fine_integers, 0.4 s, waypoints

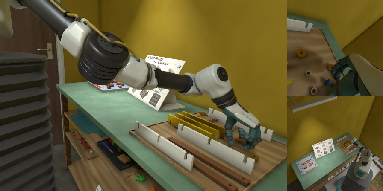R 361 -738 841, 0 0 -100, 27 -96 0, 24, tips 15 27 124, 23 66 125, 6 66 125, -10 40 66, -22 39 59. Base. Camera -243 -751 1126, 83 50 -27, 53 -85 5
36107,-73794,84096,31094,4240,-1,2372,1503,2745,12427,2348,6601,12510,622,6632,12549,-986,4027,6597,-2158,3938,5944,0,0,0

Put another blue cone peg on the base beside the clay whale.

35714,-73754,80939,31142,4246,-16,2446,1505,2687,12474,2414,6669,12592,626,6647,12555,-1006,4042,6593,-2127,3950,5993,1,-5,0
